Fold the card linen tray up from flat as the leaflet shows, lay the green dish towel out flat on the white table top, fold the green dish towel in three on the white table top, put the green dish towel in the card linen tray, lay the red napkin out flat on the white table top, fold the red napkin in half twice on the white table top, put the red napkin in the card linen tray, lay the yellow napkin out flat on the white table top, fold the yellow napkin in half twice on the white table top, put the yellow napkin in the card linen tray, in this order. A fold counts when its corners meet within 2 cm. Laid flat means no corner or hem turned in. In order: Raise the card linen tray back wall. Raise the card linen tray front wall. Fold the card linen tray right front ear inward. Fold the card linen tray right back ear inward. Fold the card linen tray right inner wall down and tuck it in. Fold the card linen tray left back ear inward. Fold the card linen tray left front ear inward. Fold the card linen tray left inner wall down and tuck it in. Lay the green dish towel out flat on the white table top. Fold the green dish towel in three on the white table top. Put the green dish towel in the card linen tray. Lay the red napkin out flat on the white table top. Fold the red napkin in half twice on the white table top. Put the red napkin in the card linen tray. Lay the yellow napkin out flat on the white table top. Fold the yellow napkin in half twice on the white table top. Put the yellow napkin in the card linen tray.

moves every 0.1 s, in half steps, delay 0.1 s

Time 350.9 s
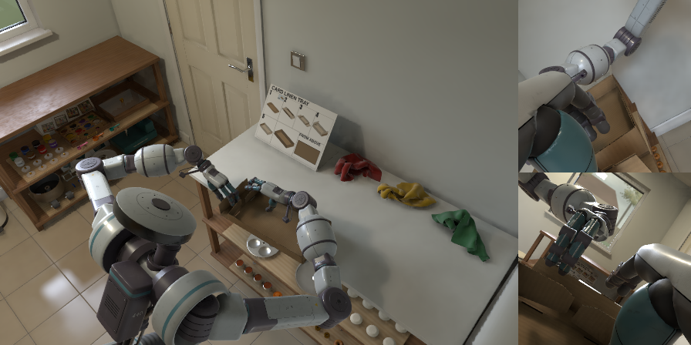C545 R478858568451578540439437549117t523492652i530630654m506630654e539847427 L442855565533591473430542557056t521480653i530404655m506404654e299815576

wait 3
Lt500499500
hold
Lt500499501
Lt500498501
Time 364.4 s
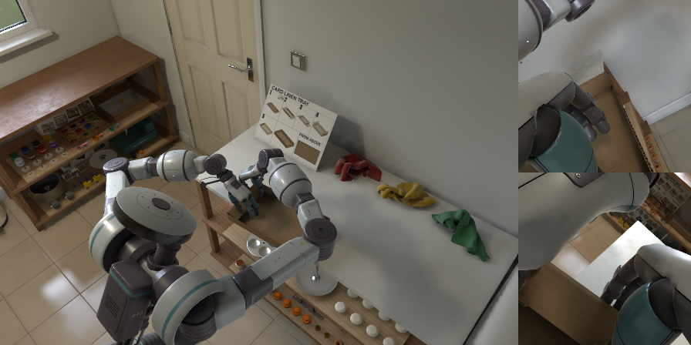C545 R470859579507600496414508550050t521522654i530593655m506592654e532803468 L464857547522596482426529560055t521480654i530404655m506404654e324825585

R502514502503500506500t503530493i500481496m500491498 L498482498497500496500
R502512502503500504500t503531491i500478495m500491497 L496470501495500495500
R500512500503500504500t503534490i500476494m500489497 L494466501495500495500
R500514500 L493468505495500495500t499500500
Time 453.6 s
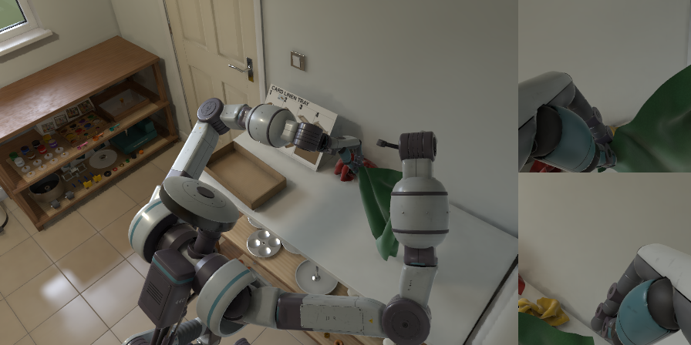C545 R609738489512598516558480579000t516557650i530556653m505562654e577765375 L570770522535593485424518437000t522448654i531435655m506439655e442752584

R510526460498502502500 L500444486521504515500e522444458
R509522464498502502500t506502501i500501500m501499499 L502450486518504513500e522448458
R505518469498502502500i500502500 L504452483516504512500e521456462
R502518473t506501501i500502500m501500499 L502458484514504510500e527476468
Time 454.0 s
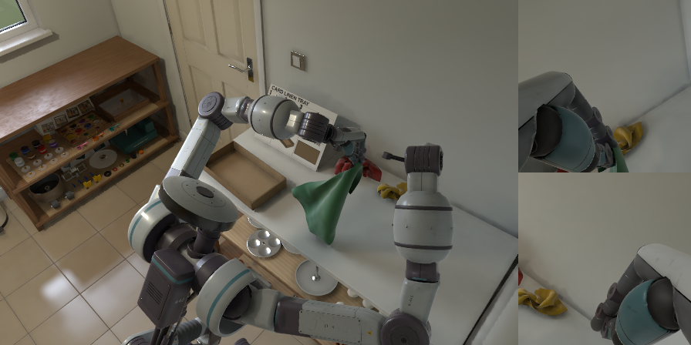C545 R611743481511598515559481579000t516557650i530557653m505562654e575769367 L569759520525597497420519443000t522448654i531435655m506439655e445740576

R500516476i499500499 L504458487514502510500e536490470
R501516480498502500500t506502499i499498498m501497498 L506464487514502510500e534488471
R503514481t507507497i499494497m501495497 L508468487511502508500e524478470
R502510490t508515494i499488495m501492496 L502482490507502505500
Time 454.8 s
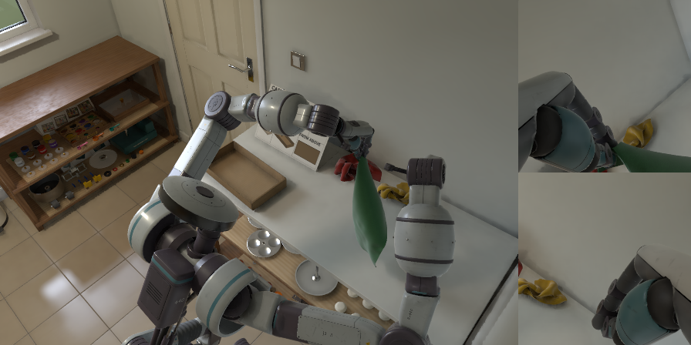C545 R612748474511598514560483578000t515559650i529559652m505564655e573772361 L569748516515598509417518448000t522448654i531435655m506439655e453734567

Rt509519492i500487494
R502500498t508514494i499491495m501492496
R502500498t507512495i497493496m501493496
Rt506512495i496496498 L500500500
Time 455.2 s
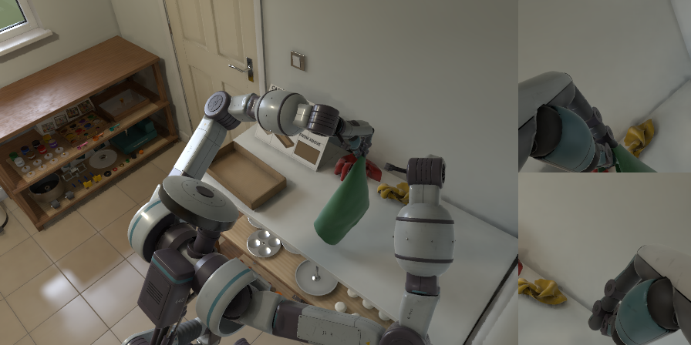C545 R612748474511598514560483578000t518560650i533555651m506564655e573772361 L570748516515598509417518448000t522448654i531435655m506439655e453734567

Rt507517492i497490495m501490495
Rt508519491i498488494
Rt508517492
Rt510519491m501489494
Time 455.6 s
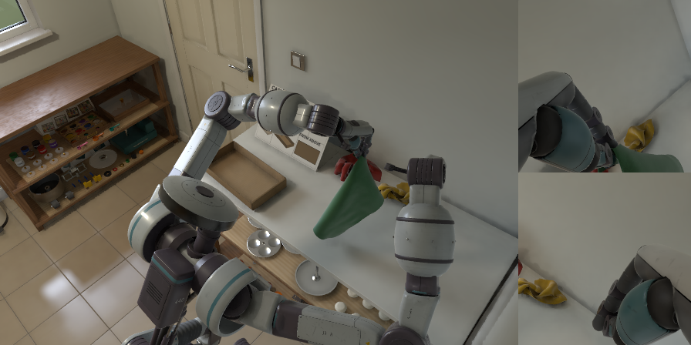C545 R612748474511598514560483578000t514560649i527557652m506565655e573772361 L570748516515598509417518448000t522448654i531435655m506439655e453734567

hold
Rt511521491i502487494m501488494
Rt511522490i502486493
Rt511521491i501487494
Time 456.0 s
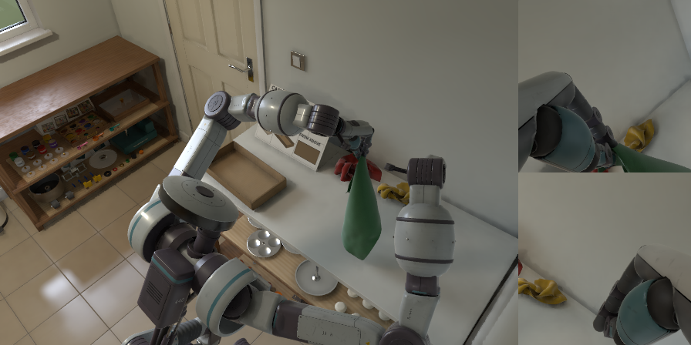C545 R612748474511598514560483578000t514560649i527557652m505565655e573772361 L570748516515598509417518448000t522448654i531435655m506439655e453734567

Rt510517493i501490495m502490495
Rt509515494i500491496
Rt507512495i498494497m501491496
Rt508514494i498492496m500490495
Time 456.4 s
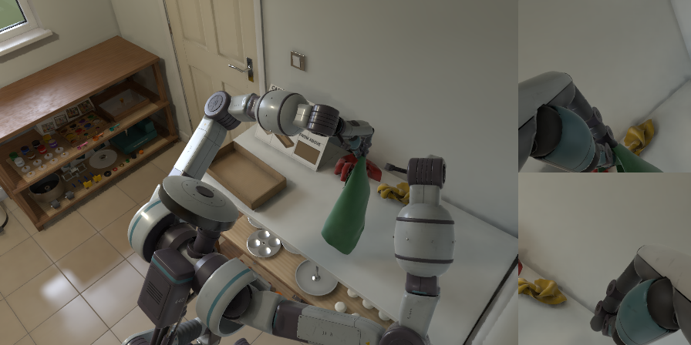C545 R612748474511598514560483578000t516561649i531556652m506565655e573772361 L570748516515598509417518448000t522448654i531435655m506439655e453734567

Rt508513494i499493496m500491495
Rt508512495
Rt509514494i500492496
Rt509519491i499489494m502489494
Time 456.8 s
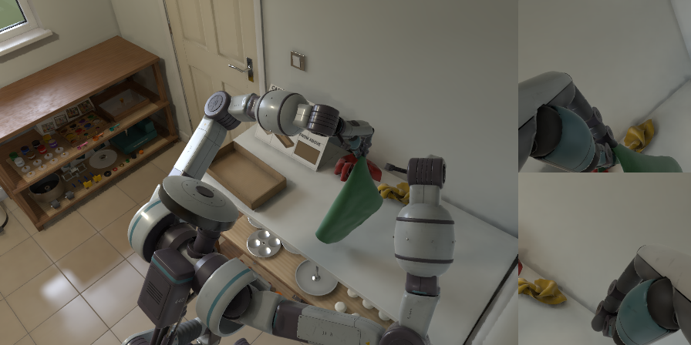C545 R612748474511598514560483578000t515560649i530556651m505565655e573772361 L570748516515598509417518448000t522448654i531435655m506439655e453734567

Rt509520491
Rt509520490i499489494
Rt509522490i499488494m501488494
hold
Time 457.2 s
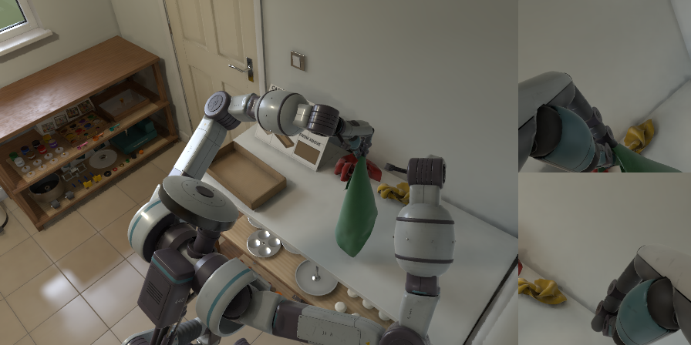C545 R612748474511598514560483578000t516561649i529555651m506565655e573772361 L570748516515598509417518448000t522448654i531435655m506439655e453734567

hold
Rt509517492i500491495m501489494
Rt509514494i500493496m501490495
Rt509515494i501492496
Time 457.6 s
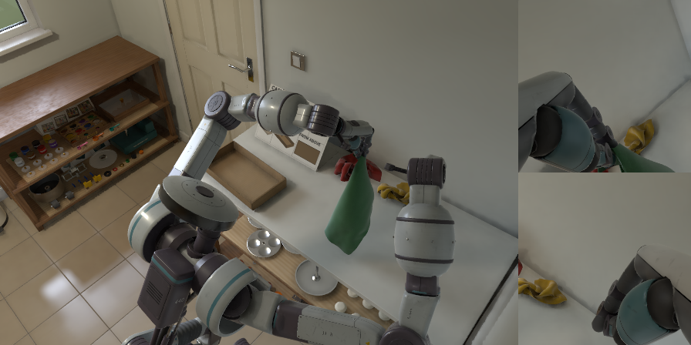C545 R612748474511598514560483578000t515561649i528556651m505566655e573772361 L570748516515598509417518448000t522448654i531435655m506439655e453734567

Rt511520491i501488495m502488494
Ri500489495
Rt508515493i499493496m501490494
Rt508514494i499494497m500490495
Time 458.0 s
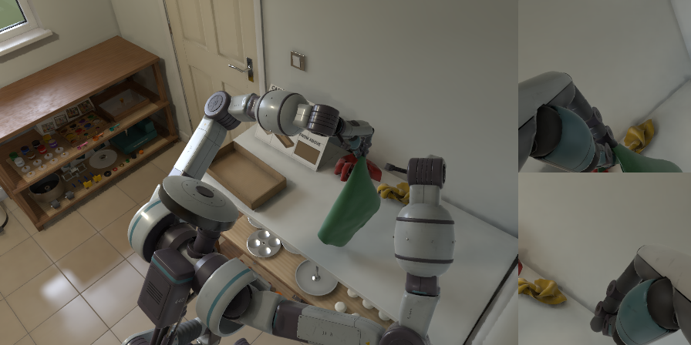C545 R612748474511598514560483578000t516561649i530554651m506566655e573772361 L570748516515598509417518448000t522448654i531435655m506439655e453734567

Rt508516493i499492496m501489495
Rt508518491i498491495m501488494
Rt508515493i499492496m501489495
Rt509516492m501489494
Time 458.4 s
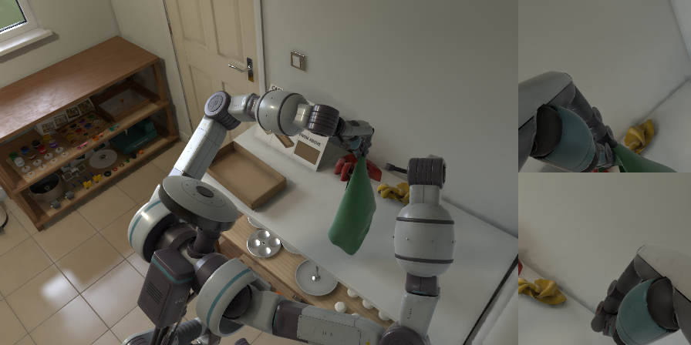C545 R612748474511598514560483578000t515561649i529555651m506566655e573772361 L570748516515598509417518448000t522448654i531435655m506439655e453734567

Rt510519492i501490495m502488494
Rt509519491
Rt509521490i498490494m501487493
Rt510519491i501491495m501488493
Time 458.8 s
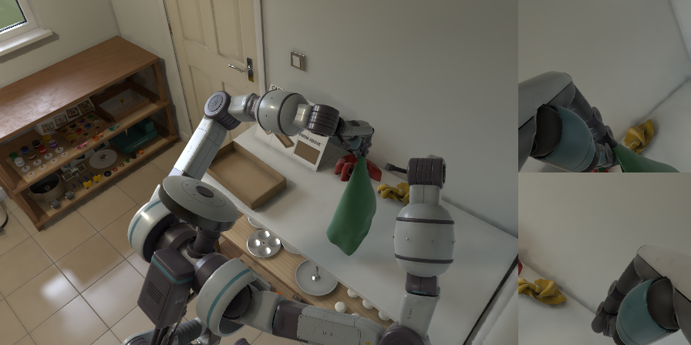C545 R612748474511598514560483578000t514561649i528554651m505566655e573772361 L570748516515598509417518448000t522448654i531435655m506439655e453734567

hold
Rt509520490i499491495
Rt511521490i501490495m502486493
hold
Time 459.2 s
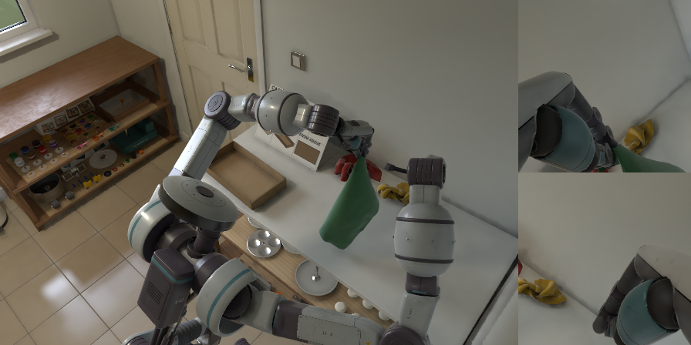C545 R612748474511598514560483578000t514561649i528553650m505567655e573772361 L570748516515598509417518448000t522448654i531435655m506439655e453734567

hold
hold
hold
hold
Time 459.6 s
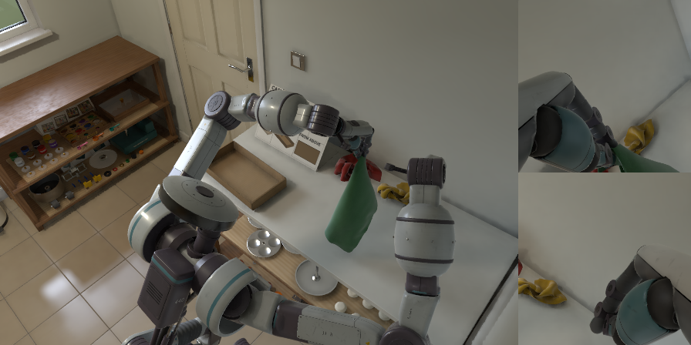C545 R612748474511598514560483578000t516562649i531552650m505566655e573772361 L570748516515598509417518448000t522448654i531435655m506439655e453734567

hold
hold
hold
hold
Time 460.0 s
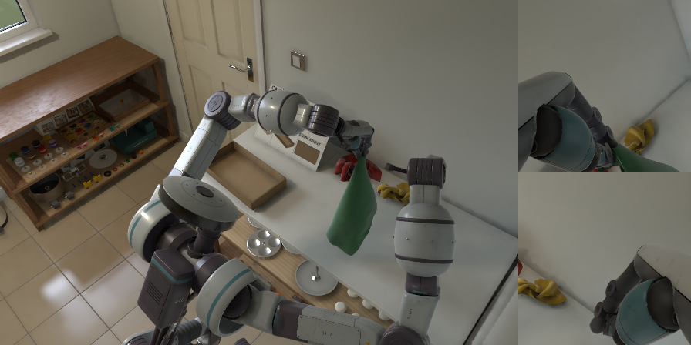C545 R612748474511598514560483578000t516562649i531552650m505566655e573772361 L570748516515598509417518448000t522448654i531435655m506439655e453734567

hold
hold
R494506511503500506500t508518491i498493496m502488494 L494498513t504465484i497523489m500511494
R487510520508502511500t507507497i499500499m501492496 L490496526t503469487i498521491m500510495
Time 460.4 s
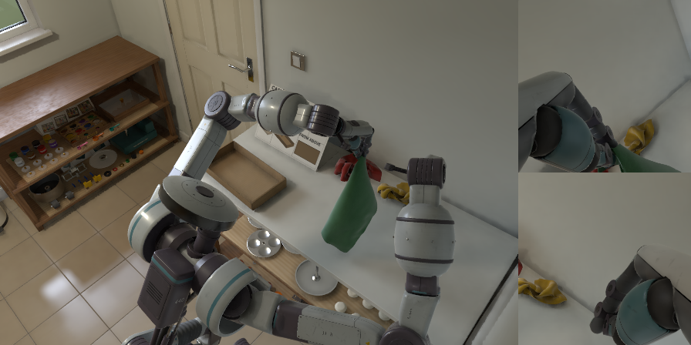C545 R612748474511598514560483578000t516562649i531552650m505566655e573772361 L570748516515598509417518448000t522448654i531435655m506439655e453734567

R484514529510502513500t505490503i500512504m501501499 L487496536t502472488i497519492m501508495
R482514529512502512500t505487505i500514505 L489496536t503474490i498518493m502507497
R482516531512502514500t505484505i501516505m501504500 L487494536t504476491i503517493m502506497
R482516531515502516500t505486505i501513504m501501500 L487492536t504477492
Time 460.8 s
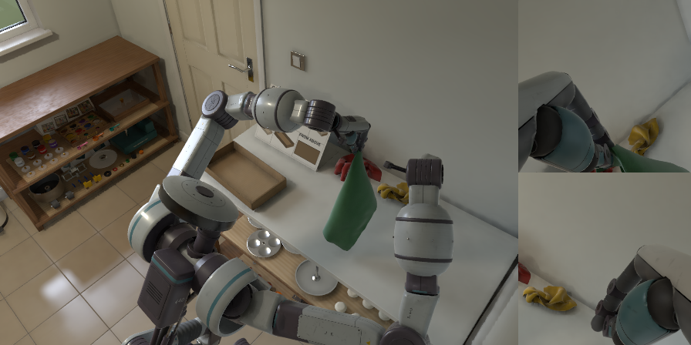C545 R609750479503598520562483576000t516561648i530556650m505568655e574774361 L567747523515598509417518448000t519448654i526434655m505440654e450735571

R481516535515502518500t506483505i501516504m500503500 L486492541t503478492i501516494e470504519
R479518538517502518500t506486504i501513504m500499499 L485494547e468504519
R478522542517504518500t506482505i501516505m500503499 L484492551i498515494m501507496e469506521
R476522544517504520500t506485505i500514505m500500499 L484490553500500498500t502479492
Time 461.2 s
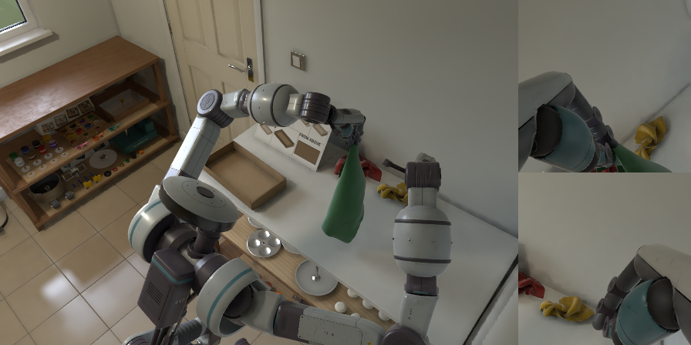C545 R604754487492595530566483573000t516560648i530557649m506571655e574777362 L565746531515598510417518448000t522448654i531435656m505439655e445737574

R475526546519504521500t506482505i501517505m500503500 L482490551
R475526546519502521500t503493502i499506501m500501500 L480492554
R475528548519502521500t501494500i499505500m500504500e499516492 L480492556502500500500
R475528548522504523500t500498500i499501500m500501500 L482492557e467506519
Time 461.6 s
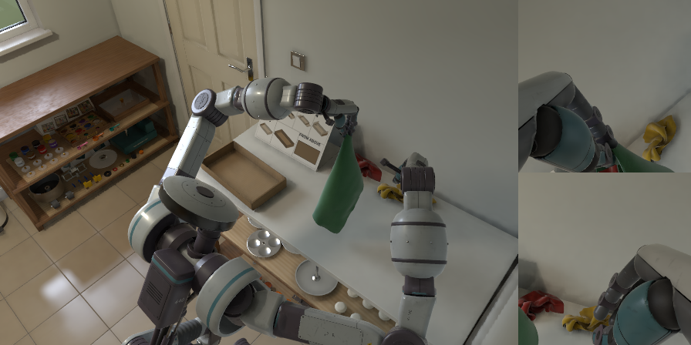C545 R599758497480589542570483569009t521544653i530573654m506573655e575780362 L561744542516598509417519448000t522448654i531434656m505438655e438739579

R473526549522504523500t500495500i500504500m500504500 L480492558t501480492
R473524547519504521500t500498500i500502500m500501500 L480488556
R475526546519504521500t500495500i500505500m500505500 L480492554500500498500
R475526548519504521500t500498500i500502500m500502500 L484490553
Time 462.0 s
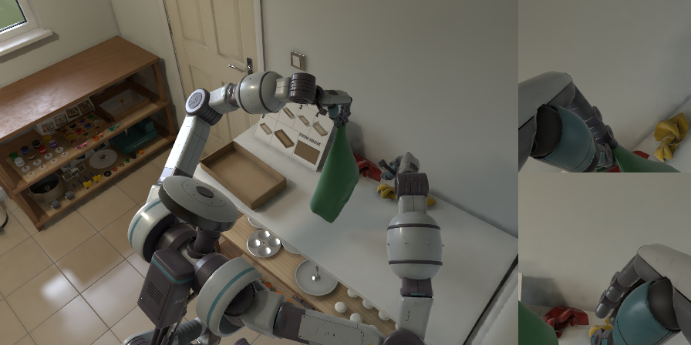C545 R593763507468578554574485565017t521539653i530576654m506577654e575783361 L557742553516598510417519448000t522448654i531435656m505439655e432741583

R477524546517502520500t500495500i500504500m500505500 L483490549
R476522542517502518500t500498500i500502500m500502500 L483492545e473502510
R480520540517504518500t500495500i500505500m500505500 L484492543502500500500
R479520536515504516500t500498500i500502500m500501500 L484492543
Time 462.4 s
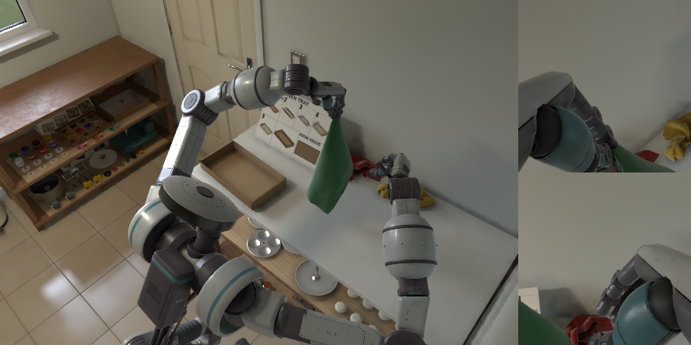C545 R588767517459565564578488562025t521535653i530580654m506581654e576786363 L553740564517598510417520448000t522448654i531435656m505439655e427743586

R481518533512502514500t500495500i500505500m500504500 L486494539
R483518533512502514500t500498500i500502500m500502500 L487496536
R484516531512502514500t500495500i500505500m500505500 L489496534
R486514526512502512500t500493500i500507500m500507500 L490494530
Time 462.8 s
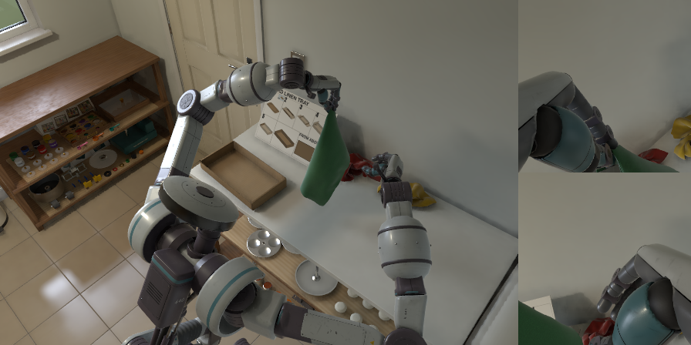C545 R583771525454554570580491559033t521531653i530585654m506584655e577789365 L550739572517598511417520448000t522448654i531435656m505439655e423744588

R490508516t500492500i500508500m500508500 L495496517
L499498504502500498500
hold
hold
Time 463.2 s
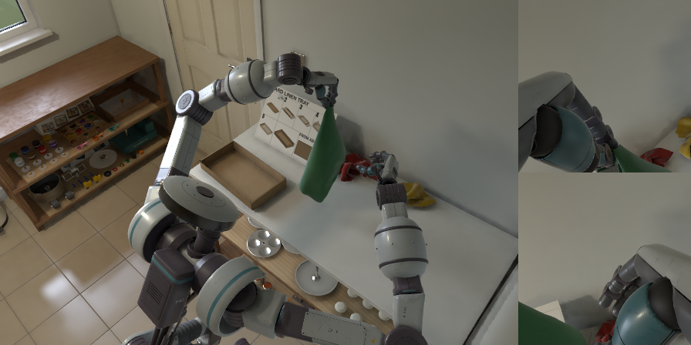C545 R581772529452548573581492558048t521524653i530593654m506593655e578791366 L549738576518598511417521448000t522448654i531435656m505439655e421745589

hold
hold
R500500502 L498500502
R500500502
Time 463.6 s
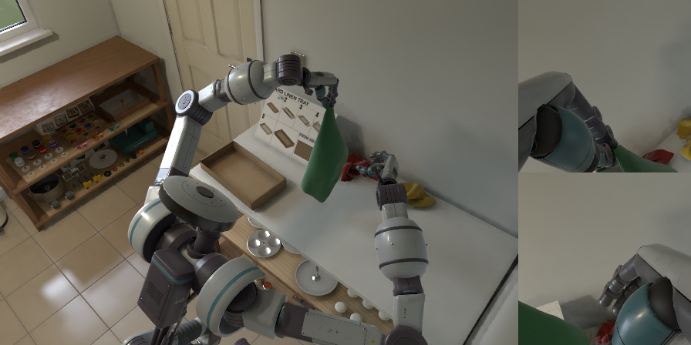C545 R581772529452548573581492558050t521523653i530593654m505593655e578791366 L549738576518598511417522448000t522448654i531435656m505439655e421745589

hold
hold
hold
hold
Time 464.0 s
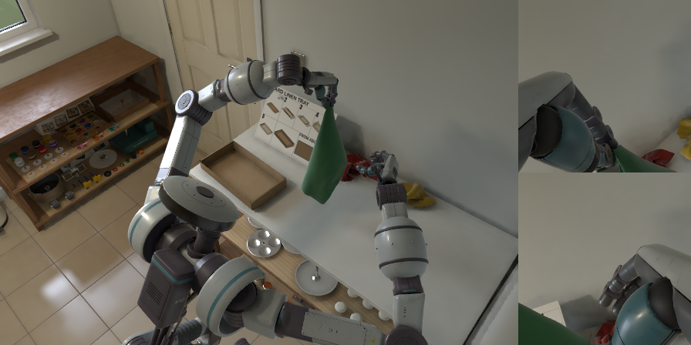C545 R581772529452548573581492558050t521523653i530593654m505593655e578791366 L549738576518598511417522448000t522448654i531435656m505439655e421745589

hold
hold
hold
hold
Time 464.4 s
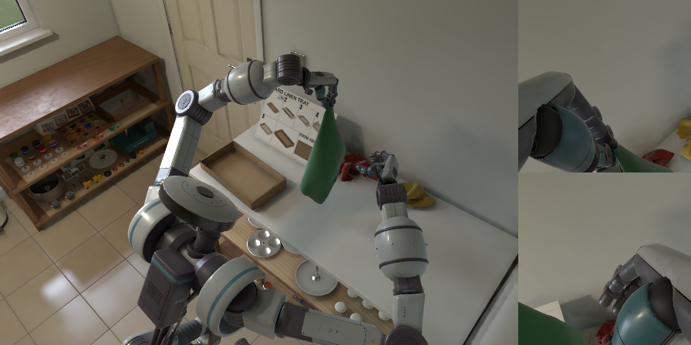C545 R581772529452548573581492558050t521523653i530593654m505593655e578791366 L549738576518598511417522448000t522448654i531435656m505439655e421745589

hold
hold
hold
hold
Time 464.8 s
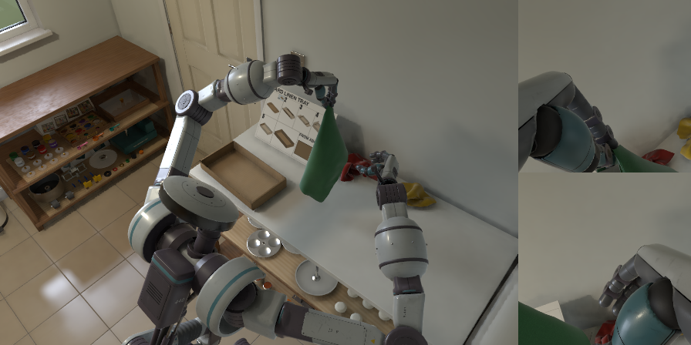C545 R581772529452548573581492558050t521523653i530593654m505593655e578791366 L549738576518598511417522448000t522448654i531435656m505439655e421745589

hold
hold
hold
hold
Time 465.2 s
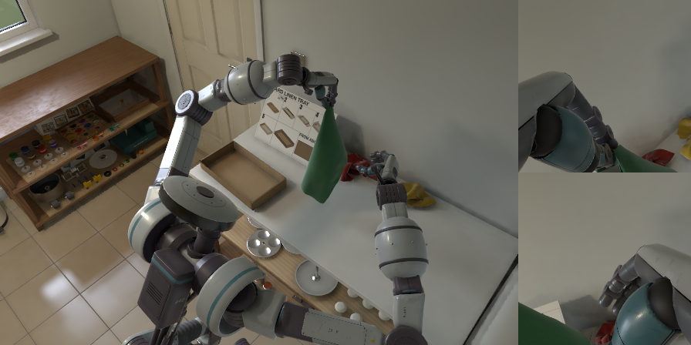C545 R581772529452548573581492558050t521523653i530593654m505593655e578791366 L549738576518598511417522448000t522448654i531435656m505439655e421745589

hold
hold
hold
hold
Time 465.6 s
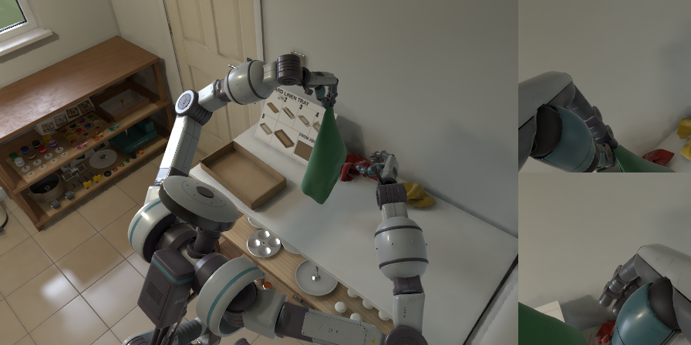C545 R581772529452548573581492558050t521523653i530593654m505593655e578791366 L549738576518598511417522448000t522448654i531435656m505439655e421745589

hold
hold
hold
hold
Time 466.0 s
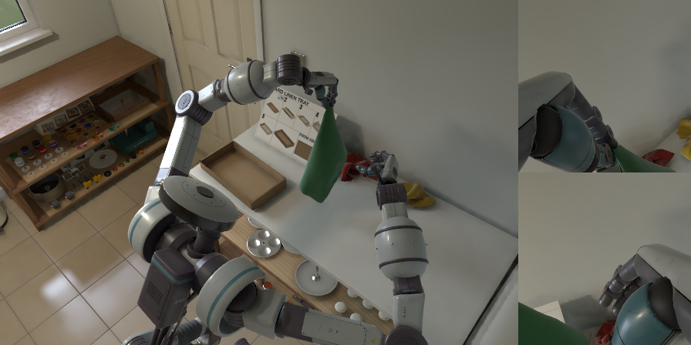C545 R581772529452548573581492558050t521523653i530593654m505593655e578791366 L549738576518598511417522448000t522448654i531435656m505439655e421745589

hold
hold
hold
hold
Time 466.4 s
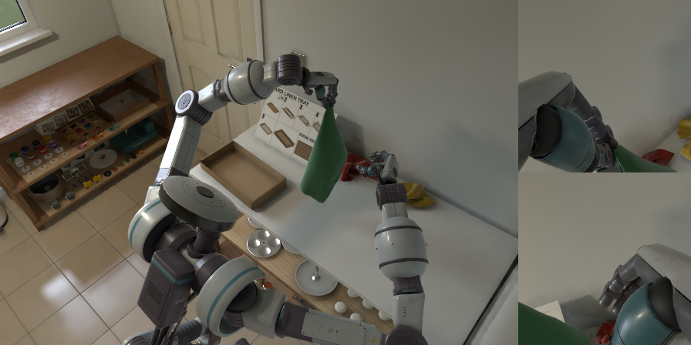C545 R581772529452548573581492558050t521523653i530593654m505593655e578791366 L549738576518598511417522448000t522448654i531435656m505439655e421745589

hold
hold
hold
hold
Le521526505
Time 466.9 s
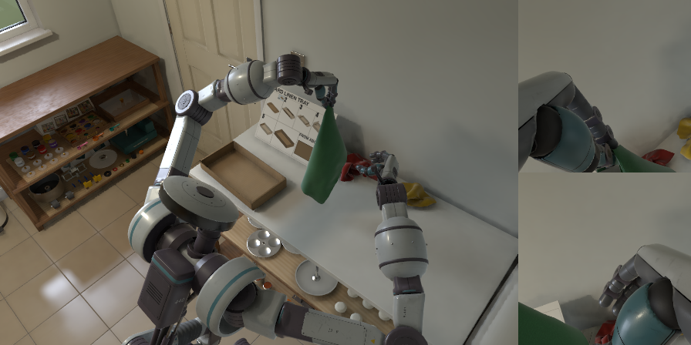C545 R581772529452548573581492558050t521523653i530593654m505593655e578791366 L549738576518598511417522448000t522448654i531435656m505439655e421745589

Re500496498 Le540552510
Le552564510
Le554560506
Le557564503
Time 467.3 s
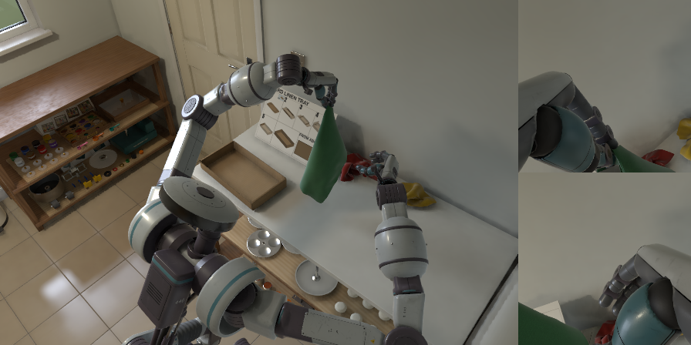C545 R581772529452548573581492558050t521523653i530593654m506593655e578790366 L549738576519598511417522448000t522448654i531435656m505439655e427754591

Le562562497
Le562560493
Le575572487
Re502510502 Le576572482
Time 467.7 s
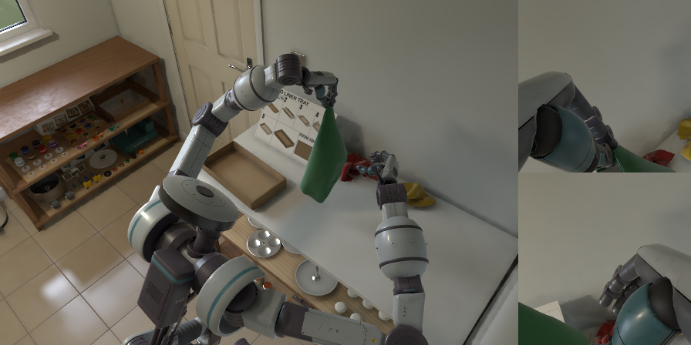C545 R581772529452548573581492558050t521523653i530593654m506593655e577790366 L549737576519598511417522448000t522448654i531435656m505439655e437765591

hold
Le565552474
Re500496500 Le577556464
Le579560460
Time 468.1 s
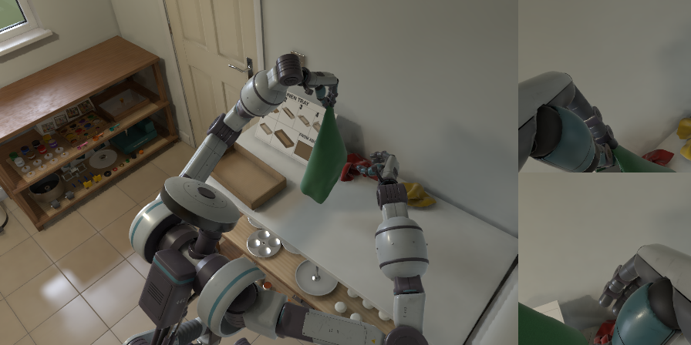C545 R581772529452548573581492558050t521523653i530593654m506593655e578790366 L549738577519598511417522448000t522448654i531435656m505439655e449777588

Le561544464
hold
L500502500500498502500
hold
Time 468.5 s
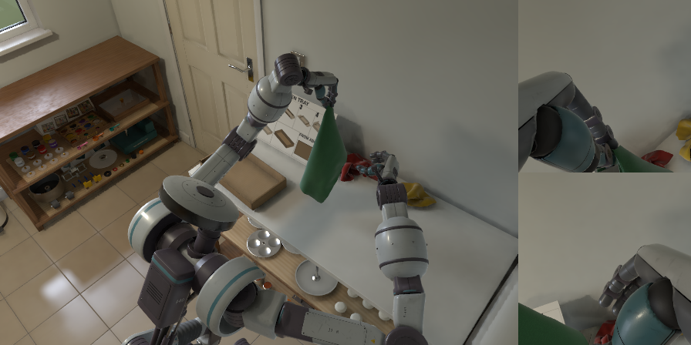C545 R582773529452548573581492558050t521523653i530593654m506593655e578790366 L549738576519598511417522448000t522448654i531435656m505439655e462787581

hold
hold
hold
hold
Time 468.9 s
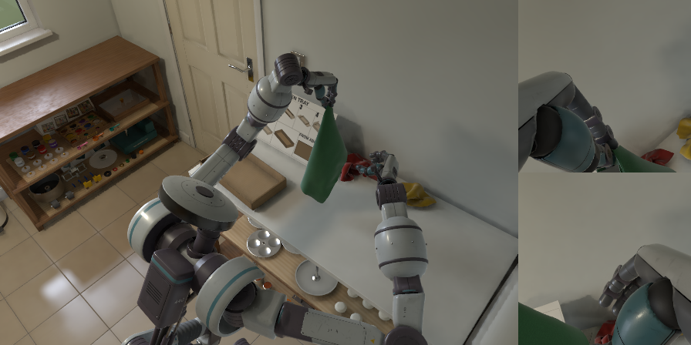C545 R581772529452548573581492558050t521523653i530593654m506593655e578790366 L549738576518598511418521448000t522448654i531435656m505439655e462786581

hold
hold
hold
hold
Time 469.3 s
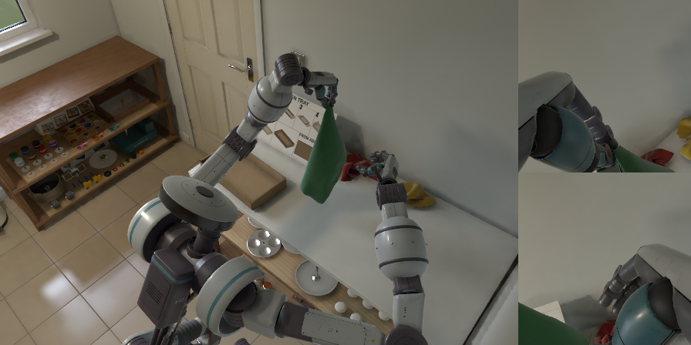C545 R581772529452548573581492558050t521523653i530593654m506593655e578790366 L549738576518598511417521448000t522448654i531435656m505439655e462786581

hold
hold
hold
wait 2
Le480484513
